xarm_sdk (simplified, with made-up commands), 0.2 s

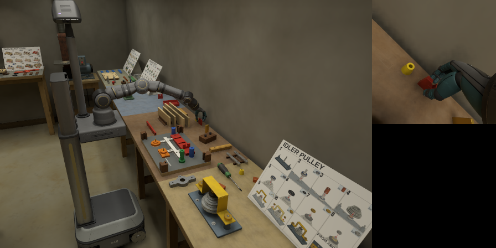R 705 -112 35, 0 1 -100, 100 -2 0, 27, tips 13 19 105, 18 59 105, 4 59 106. Base. Camera -92 -1558 765, 39 82 -42, 91 -42 2
arm.set_servo_cartesian([704.7, -111.8, 35.3, -179.8, -0.4, 89.1])
arm.set_gripper_position(280)
arm.move_thumb(12.9, 19.5, 104.9)
arm.move_index(17.9, 58.7, 105.1)
arm.move_middle(4.0, 58.7, 105.5)
base.move(0.0, 0.0, 0.0)

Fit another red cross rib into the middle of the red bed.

arm.set_servo_cartesian([705.4, -112.3, 29.8, -179.8, -0.3, 89.1])
arm.set_gripper_position(285)
arm.move_thumb(13.1, 19.2, 105.0)
base.move(0.1, 0.0, 0.0)
